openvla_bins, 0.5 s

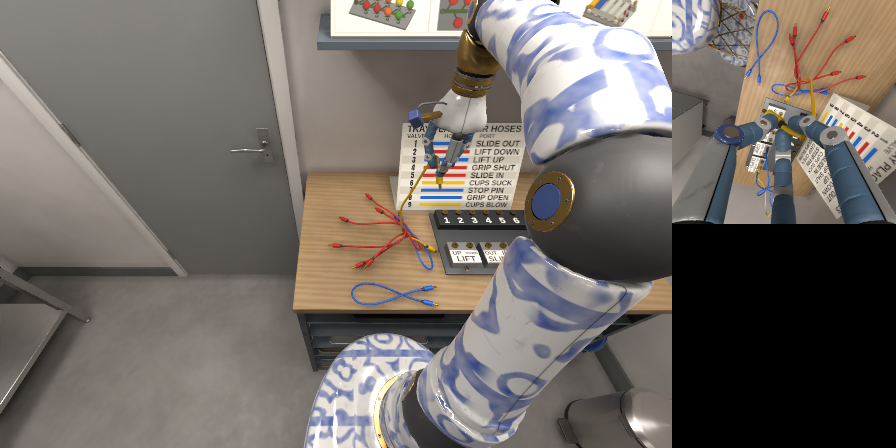R 214 -122 551, 0 64 77, 18 -76 63, 9, tips 0 -16 149, 11 8 149, -7 3 147. Base. Head 0 50. Camera 733, 0 -64 -77

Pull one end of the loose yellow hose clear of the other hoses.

130 129 127 128 128 128 0 128 128 128 128 128 128 128 128 128 128 128 128 128 128
